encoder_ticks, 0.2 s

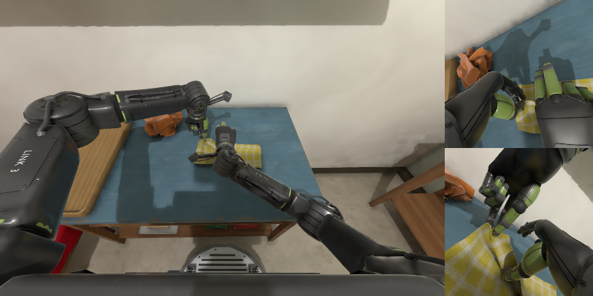R joints 33 10 -59 96 -27 -70 66, 558 7 809, 53 0 -85, 85 0 53, 88, tips 15 -4 125, 24 98 126, 7 99 126, -10 40 66, -22 39 59. L joints 86 21 -98 80 71 -78 85, 544 75 835, -31 -12 -94, -87 -35 34, 0, tips 16 -42 123, 24 -55 125, 5 -55 124, -10 -43 56, -22 -42 51. Torso joints 369. Base. Head 0 51. Camera 99 1 1331, 62 0 -78, 0 -100 0
2420,2165,1378,3143,1738,1253,2794,88,15,-4,125,24,98,126,7,99,126,-10,40,66,-22,39,59,3031,2288,934,2961,2851,1158,3009,0,16,-42,123,24,-55,125,5,-55,124,-10,-43,56,-22,-42,51,369,0,0,2048,2049,2634

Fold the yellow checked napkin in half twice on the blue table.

2422,2193,1388,3163,1784,1269,2769,81,15,-1,125,24,94,126,7,95,126,-10,41,66,-21,39,59,3031,2288,934,2961,2851,1157,3009,0,16,-50,119,23,-50,123,6,-51,122,-11,-43,56,-21,-41,52,369,0,0,2048,2049,2633
